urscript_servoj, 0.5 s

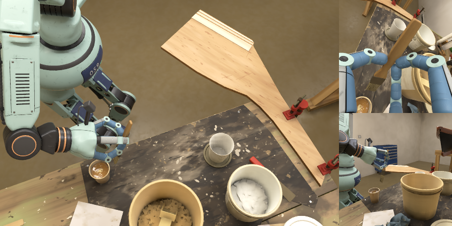R joints 66 31 103 69 83 -55, 361 -326 1018, 71 52 -46, 61 -79 6, 11, tips 0 -23 133, 8 5 133, -6 5 133. Torso joints 241. Camera 586 -635 1832, -16 46 -87, 92 39 3
servoj([1.1509, 0.5478, 1.8018, 1.2048, 1.4443, -0.9549])
rq_move(236)
set_thumb([0.000, -0.023, 0.133])
set_index([0.008, 0.005, 0.133])
set_middle([-0.006, 0.005, 0.133])
set_torso([0.241])

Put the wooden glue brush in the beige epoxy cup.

servoj([1.2140, 0.6059, 1.7551, 1.1618, 1.4803, -0.9819])
rq_move(255)
set_thumb([0.000, -0.018, 0.131])
set_index([0.004, 0.000, 0.129])
set_middle([-0.003, 0.002, 0.130])
